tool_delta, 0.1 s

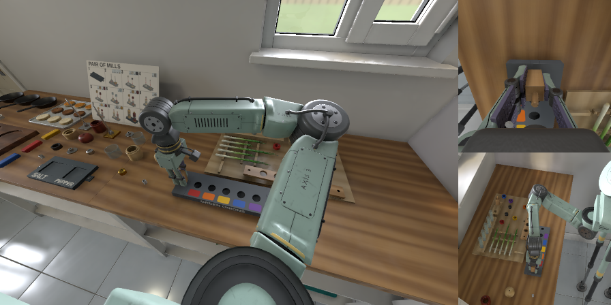R -165 448 326, 1 100 0, 24 -1 97, 23. Base. Camera 500, 0 71 71, 100 0 0

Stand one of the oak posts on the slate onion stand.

R500500501500500500515 B500500500
